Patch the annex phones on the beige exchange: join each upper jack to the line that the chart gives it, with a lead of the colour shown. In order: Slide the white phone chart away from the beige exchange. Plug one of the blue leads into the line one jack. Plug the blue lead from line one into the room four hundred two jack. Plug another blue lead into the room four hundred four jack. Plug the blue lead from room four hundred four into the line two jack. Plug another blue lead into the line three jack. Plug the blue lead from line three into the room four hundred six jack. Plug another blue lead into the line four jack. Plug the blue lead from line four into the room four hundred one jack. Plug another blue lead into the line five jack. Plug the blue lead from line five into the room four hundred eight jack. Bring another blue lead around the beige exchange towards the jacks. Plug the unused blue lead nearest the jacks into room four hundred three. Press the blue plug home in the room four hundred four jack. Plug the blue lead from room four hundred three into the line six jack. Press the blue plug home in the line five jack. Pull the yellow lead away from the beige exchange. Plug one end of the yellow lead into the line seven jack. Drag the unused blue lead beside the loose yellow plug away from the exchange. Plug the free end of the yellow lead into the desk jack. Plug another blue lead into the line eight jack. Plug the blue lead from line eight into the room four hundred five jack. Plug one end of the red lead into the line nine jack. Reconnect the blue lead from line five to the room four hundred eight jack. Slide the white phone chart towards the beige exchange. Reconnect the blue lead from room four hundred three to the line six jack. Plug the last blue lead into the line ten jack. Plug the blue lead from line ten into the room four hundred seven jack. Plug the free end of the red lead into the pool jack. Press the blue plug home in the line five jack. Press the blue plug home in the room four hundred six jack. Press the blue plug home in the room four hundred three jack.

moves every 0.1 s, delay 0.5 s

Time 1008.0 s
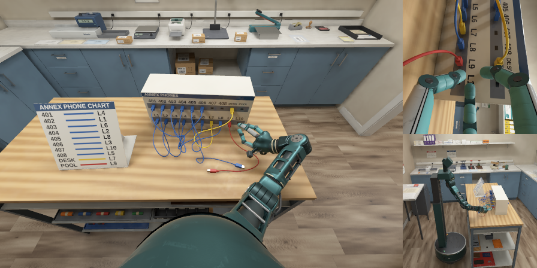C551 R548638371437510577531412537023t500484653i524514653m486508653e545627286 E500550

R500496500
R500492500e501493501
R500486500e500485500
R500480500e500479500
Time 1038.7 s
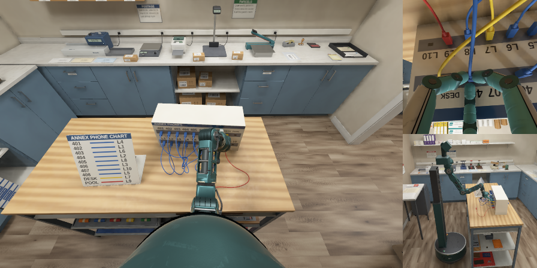C551 R524668380505567574421457544014t500485652i514508650m486508653e505642283 E500550

hold
R500494495
R499488490
R497480483
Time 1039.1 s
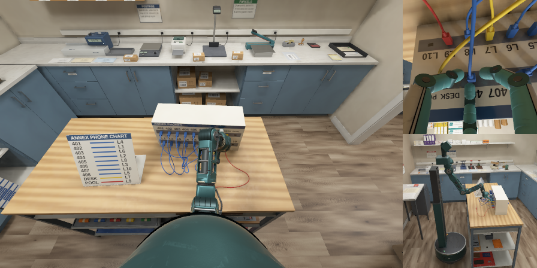C551 R524668380505567574421457544024t500481653i523513652m486508653e505642283 E500550

R494474479
R489471479
R484473482
R488484489
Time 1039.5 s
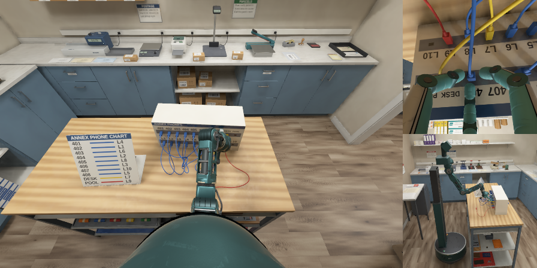C551 R524667379505567574421457544024t500482653i522513653m486508653e504642282 E500550

R494494496
hold
hold
R501500500
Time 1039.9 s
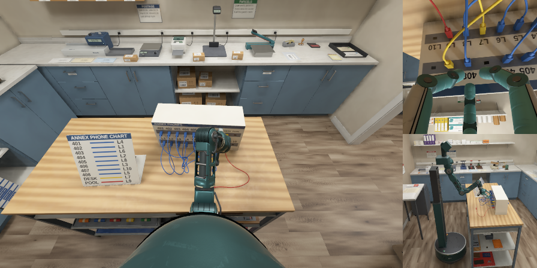C551 R521656371505567574421457544023t500482653i522513653m486508653e503644280 E500550

hold
R498501500500498500500t500494500i499499500m492504500
R493502502499495500500t500488500i504502500m488507500
R488503503498490501500t500484500i509505500m484509500
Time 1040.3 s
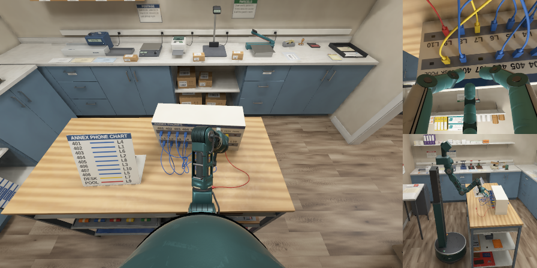C551 R519654369505567574421457544023t500482653i522513653m486508653e502644279 E500550

R482504504498486502500t500483499i513508500m484509500
R479504503498483503500t500483499i515509500m484509500
R477503502498482503500t500487500i512507500m487507500
R477502501498482502500
